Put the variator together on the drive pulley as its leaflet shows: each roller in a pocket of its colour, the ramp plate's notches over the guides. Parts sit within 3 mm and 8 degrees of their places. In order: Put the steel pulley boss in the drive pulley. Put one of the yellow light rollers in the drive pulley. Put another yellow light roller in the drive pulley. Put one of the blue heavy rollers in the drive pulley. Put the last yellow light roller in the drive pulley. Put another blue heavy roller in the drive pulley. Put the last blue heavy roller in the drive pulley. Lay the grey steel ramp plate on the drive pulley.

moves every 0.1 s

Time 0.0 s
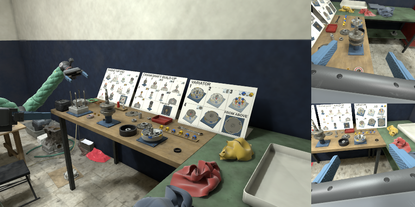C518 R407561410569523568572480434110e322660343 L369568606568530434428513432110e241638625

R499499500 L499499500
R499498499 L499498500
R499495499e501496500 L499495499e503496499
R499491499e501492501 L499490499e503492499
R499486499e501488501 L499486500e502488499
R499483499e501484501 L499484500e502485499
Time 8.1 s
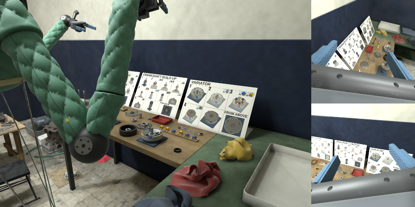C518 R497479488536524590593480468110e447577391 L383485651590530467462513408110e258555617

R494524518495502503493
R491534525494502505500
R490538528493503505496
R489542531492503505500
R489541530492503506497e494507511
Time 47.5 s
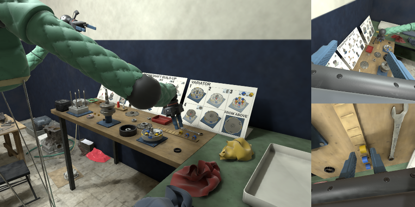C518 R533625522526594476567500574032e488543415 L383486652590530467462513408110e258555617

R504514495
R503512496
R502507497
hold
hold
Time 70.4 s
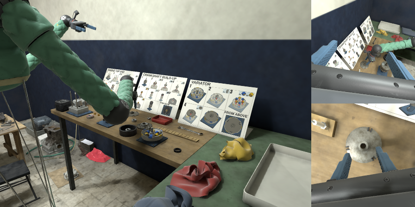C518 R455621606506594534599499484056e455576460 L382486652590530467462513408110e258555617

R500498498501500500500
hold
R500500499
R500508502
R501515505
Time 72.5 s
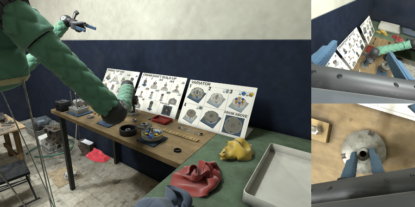C518 R455629610507594534598500481027e452577464 L382486652590530467462513408110e258555617

R501465499501511500500e497499509
R502460497501516500500e497499509
R505461489500518500500e510491504
R509467479500517500500e517488495
R514480466500514500500e513496481
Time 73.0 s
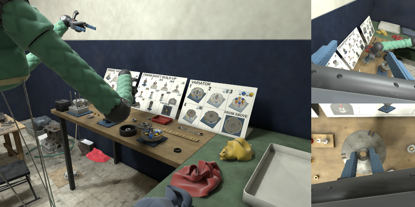C518 R458611604516594531589500454027e456575462 L382486652590530467462513408110e258555617

R517492456500512500500
R519497450500511500500
R519498449500510500500
R519499449500509500500
R518498450500509500500
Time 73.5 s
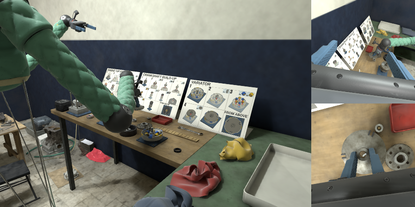C518 R468610578522594528579500438027e460576439 L382486652590530467462513408110e258555617

R519499449499510500500
R519499451499510500500
R518499451500509500500
R519498450500509500500
R518499450500510500500e499494461
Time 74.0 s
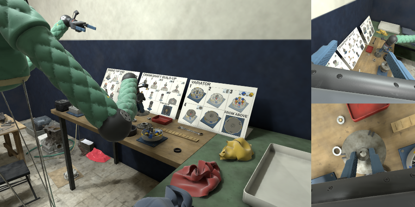C518 R478610551526594523566500425027e462572415 L382486652590530467462513408110e258555617

R519499450500510500500
R518499450500509500500
R519498449500509500500
R518499449500510500500
R518498450500510500500
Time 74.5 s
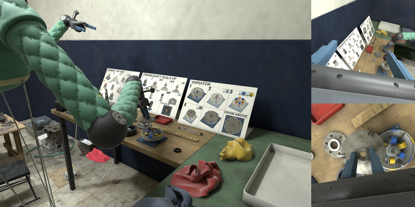C518 R487610524529594518552500414027e462565390 L382486652590530467462513408110e258555617

R518499451500509500500
R516499456499508500500
R511505469499506499500
R506509484500503499500
R502506494
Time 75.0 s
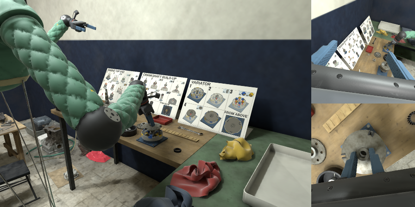C518 R494613508532594515542500409027e461557374 L383485651590530467462513408110e258555617

R500500498500501500500
hold
hold
R498502499
R498507500
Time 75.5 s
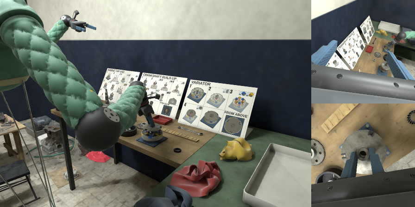C518 R494614507532594514542500409027e460557374 L383486652590530467462513408110e258555617

R499509500
R499509500
R499509499
R499509499
R499507499
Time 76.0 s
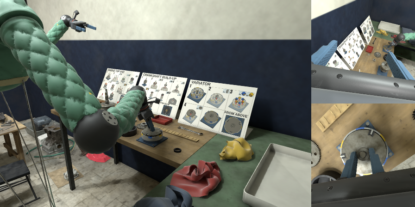C518 R494620508532594514542500409027e459559374 L383486652590530467462513408110e258555617

R499505499
hold
R499499499
hold
hold
R499499499500500500514
R499499499500500500513
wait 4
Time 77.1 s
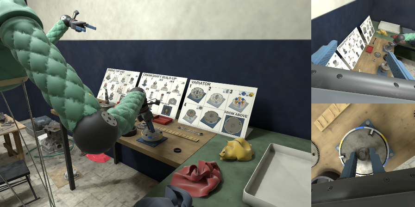C518 R494621507532594514542500409039e458560374 L383486652590530467462513408110e258555617

hold
hold
R499492499500500500509
R499481499
R498470498500500500521
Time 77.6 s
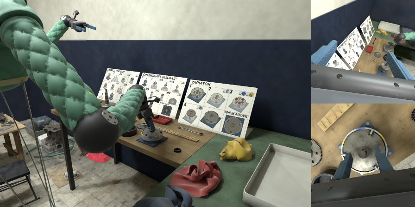C518 R493616507531594514542500409059e459559374 L383486652590530467462513408110e258555617

R495462497
R492458496500500500513
R491456495
R492461495500500500506
R493470497
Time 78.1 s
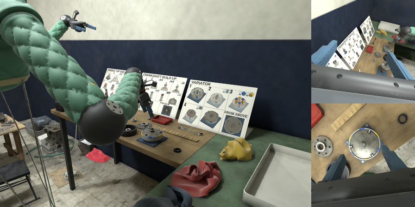C518 R490595506532594515542500409080e464552371 L383486651590530467462513408110e258555617

R496481498
R498492499
R499497499
hold
hold
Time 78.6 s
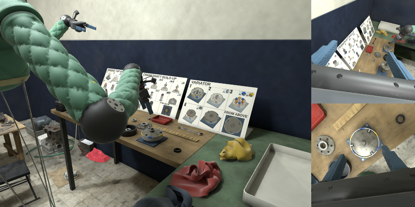C518 R489592505531594514542500409080e465550371 L383486652590530467462513408110e258555617

hold
hold
hold
hold
hold
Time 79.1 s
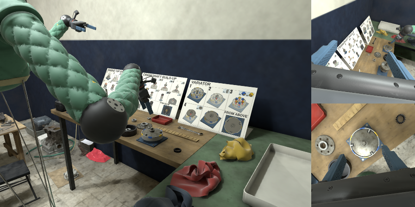C518 R489592505531594514542500409080e465550371 L383486652590530467462513408110e258555617

done
